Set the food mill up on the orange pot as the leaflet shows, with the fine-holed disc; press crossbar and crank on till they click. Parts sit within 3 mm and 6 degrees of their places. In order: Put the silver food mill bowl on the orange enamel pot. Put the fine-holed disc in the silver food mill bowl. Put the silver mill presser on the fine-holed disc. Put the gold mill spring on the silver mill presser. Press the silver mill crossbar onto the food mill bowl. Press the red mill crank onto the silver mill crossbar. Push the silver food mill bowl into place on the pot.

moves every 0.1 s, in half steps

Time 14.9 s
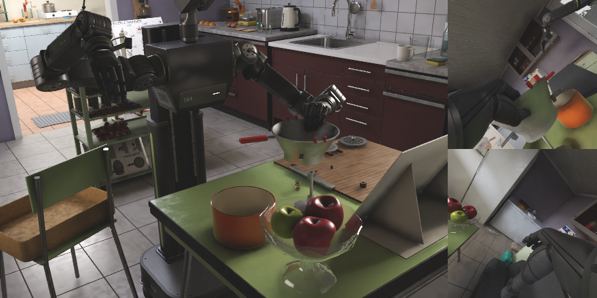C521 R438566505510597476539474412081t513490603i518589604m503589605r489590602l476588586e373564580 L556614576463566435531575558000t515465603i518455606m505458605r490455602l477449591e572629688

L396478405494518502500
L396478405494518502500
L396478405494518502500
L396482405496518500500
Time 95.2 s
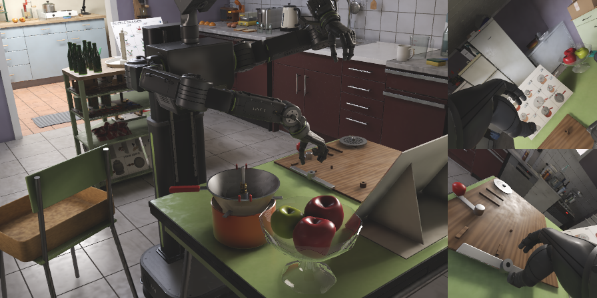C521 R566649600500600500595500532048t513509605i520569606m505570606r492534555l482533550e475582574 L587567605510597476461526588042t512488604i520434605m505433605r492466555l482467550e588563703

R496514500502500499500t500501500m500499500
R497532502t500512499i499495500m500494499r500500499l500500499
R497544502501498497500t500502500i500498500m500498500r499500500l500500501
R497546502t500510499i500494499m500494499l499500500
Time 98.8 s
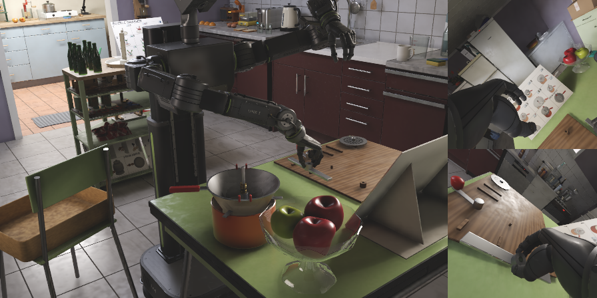C521 R562648594501600501596499527019t513523604i520554605m506555605r492534549l482534544e470581570 L587567606510597476461526588042t512488604i520434605m505433605r492466555l482467550e588563703

R424424404500520500500t501510497e412444452
R419428400501520502500r499501499e408452457
R419430400501520502500e408454464
R419430400501520502500
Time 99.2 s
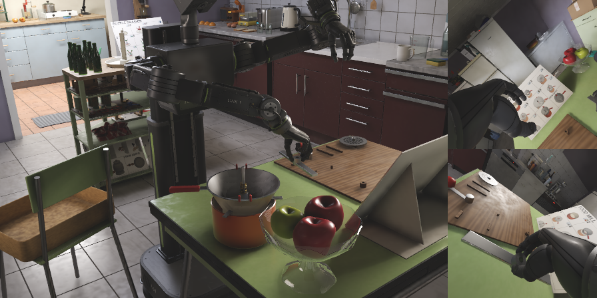C521 R549636578501600500599499516018t513524604i520554605m505555605r491535548l482535543e455572563 L587567605510597476461526588042t512488604i520434605m505433605r492466555l482467550e588564703

R418430399501520502500
R416432397501520502500
R418430396500520500500
R419432397500520500500e418478491
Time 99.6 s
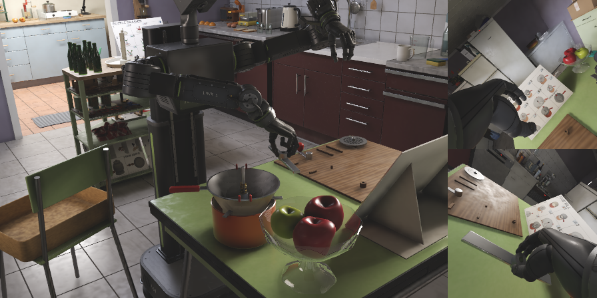C521 R536625561501600501600499504018t513524604i520554605m505555605r491535548l482535543e439567559 L587567605510597476461526588042t512488604i520434605m505433605r492466555l482467550e588564703

R419430397498520501500
R419430397499520503500
R419430397499520503500
R419432397501520502500
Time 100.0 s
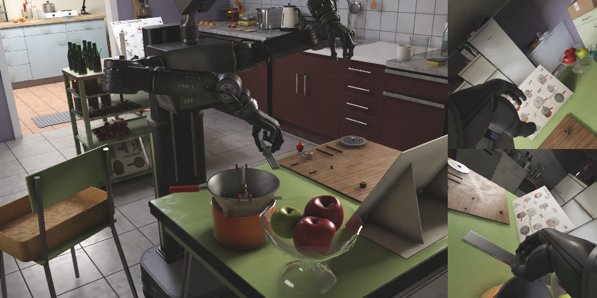C521 R524614544501600500600499493018t513524604i520554605m505555605r491535548l482535543e427564558 L587567605510597476461526588042t512488604i520434605m505433605r492466555l482467550e588563703

R420434399500520500500e453486504
R424440404500520500500
R432460418498518501500
R446488435498514501500
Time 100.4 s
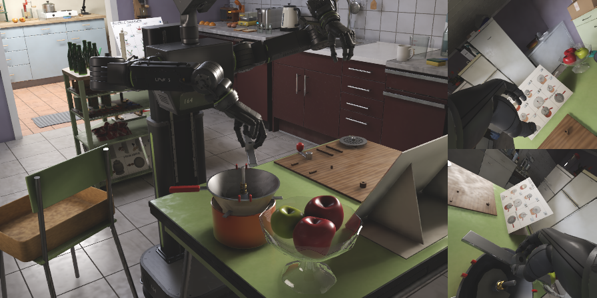C521 R511605528501600500598499482018t513524604i520554605m505555605r491535548l482535543e419562559 L587567605510597476461526588042t512488604i520434605m505433605r492466555l482467550e588564703

R463516457498510501500
R480538477
R490540492
hold
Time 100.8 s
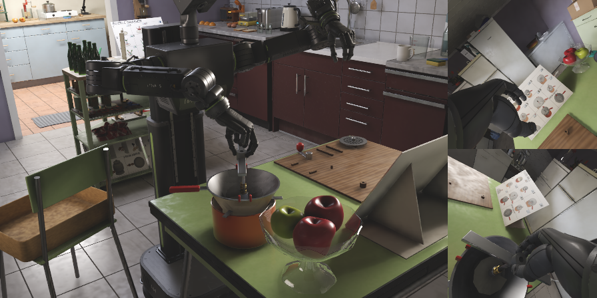C521 R507609523500600500598500478018t513524604i520554605m505555605r491535548l482535543e417565559 L587567605510597476461526588042t512488604i520434605m505433605r492466555l482467550e588564703

R498512501
Rt500509498m501495498r500501499
hold
R499500503
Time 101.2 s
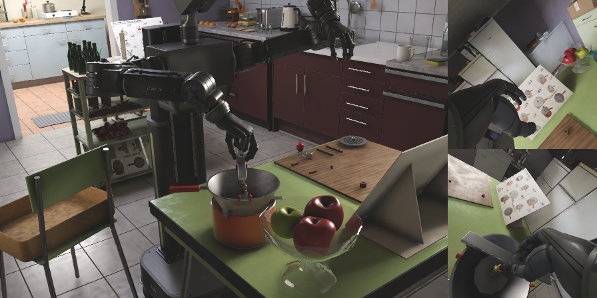C521 R507611523500600500597500478018t513523604i520553605m505555605r491536547l482535543e417566559 L587567605510597476461526588042t512488604i520434605m505433605r492466555l482467550e588564703

hold
hold
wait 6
R499500503
R501504502501500502500t501508498i499496499m500496498
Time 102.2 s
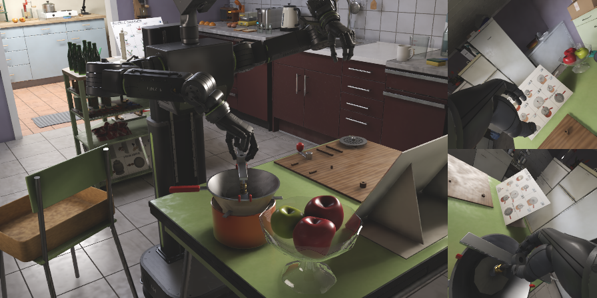C521 R507611523500600500597500478018t513523604i520553605m506555605r491536547l482535543e417566559 L587567605510597476461526588042t512488604i520434605m505433605r492466555l482467550e588564703

R501508502i499497499
R501510502t501507498m500497499
R501512502r500500501
R499512503
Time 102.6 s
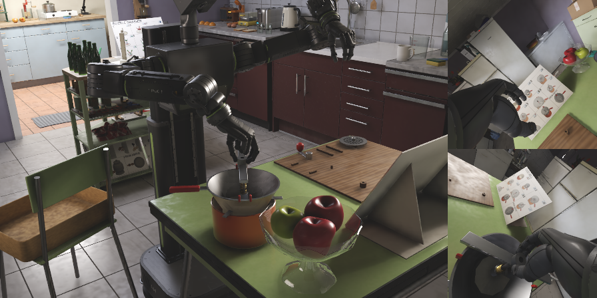C521 R508613523500600500597501478019t513523604i520554605m506555605r491536547l482535543e418567559 L587567605510597476461526588042t512488604i520434605m505433605r492466555l482467550e588564703

R498514501
R498514501l500500501e504500500
R498512501t500506499
R499510503
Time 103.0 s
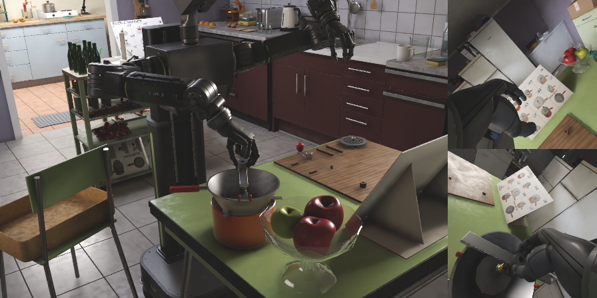C521 R507615523500600500597500478019t513523604i520554605m506555605r491536548l482535544e418567558 L587567605510597476461526588042t512488604i520434605m505433605r492466555l482467550e588564703

R498512504
R497512502
R498512501
R498512501
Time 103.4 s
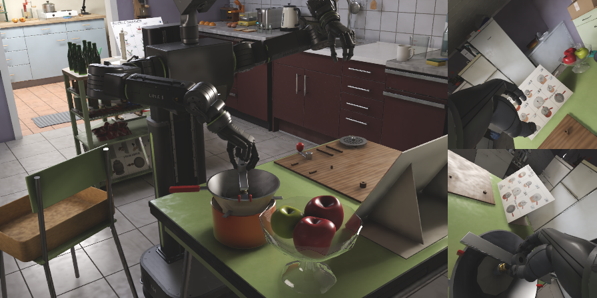C521 R507618523500600500597501478019t513523604i520553605m506555605r491536548l482535544e418568558 L587567605510597476461526588042t512488604i520434605m505433605r492466555l482467550e588564703

R498512501
R498512501
R498508501
R498506501
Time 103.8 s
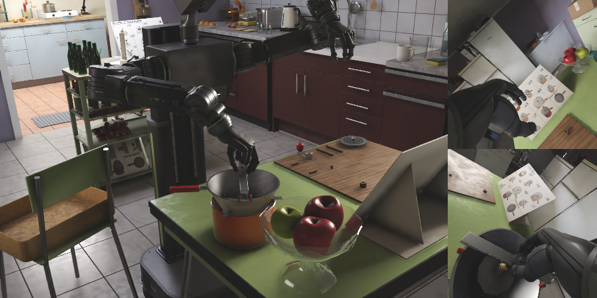C521 R507620523500600500597501478019t513523604i520553605m506555605r491536548l482535544e418569558 L587567605510597476461526588042t512488604i520434605m505433605r492466555l482467550e588564703

hold
hold
hold
Rt501507499i499497500m499497499r500500501
hold
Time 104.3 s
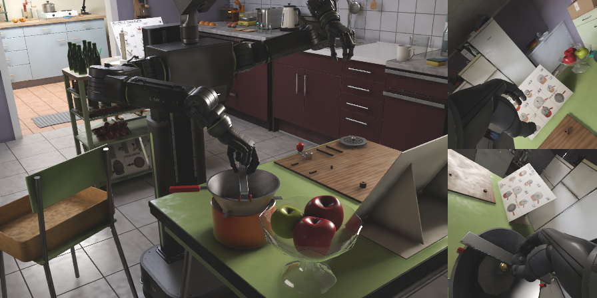C521 R507620523500600500597501478019t513523604i520554605m506555605r491536548l482535544e418569558 L587567605510597476461526588042t512488604i520434605m505433605r492466555l482467550e588564703

hold
hold
R499502503498500501500
R499506503
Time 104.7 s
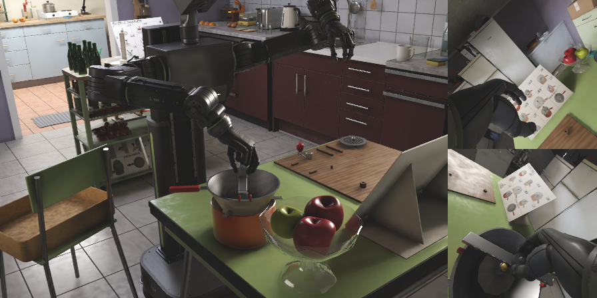C521 R508620523499600500597501478019t513523605i520554606m505555605r491536549l482535544e418569558 L587567605510597476461526588042t512488604i520434605m505433605r492466555l482467550e588564703

R498508501
R498510501
R498510501
R497510502
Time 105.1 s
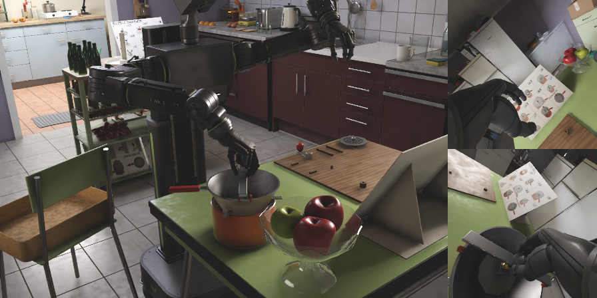C521 R508622523499600500597501478019t513523605i520554606m505555605r491536549l482535544e418569558 L587567605510597476461526588042t512488604i520434605m505433605r492466555l482467550e588564703

R498498501
hold
R498496501
hold
